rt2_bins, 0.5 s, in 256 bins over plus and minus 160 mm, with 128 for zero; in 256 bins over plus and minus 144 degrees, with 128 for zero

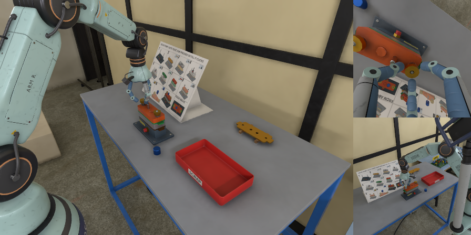R 430 332 134, 0 0 -100, -11 99 0, 37, tips 0 -26 147, 23 14 147, -23 13 147. Base. Camera 185 -496 568, 37 76 -53, 89 -46 -4

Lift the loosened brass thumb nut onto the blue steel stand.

0 128 128 128 128 128 71 188 128 128 128 128 128 128 128 128 128 128 128 128
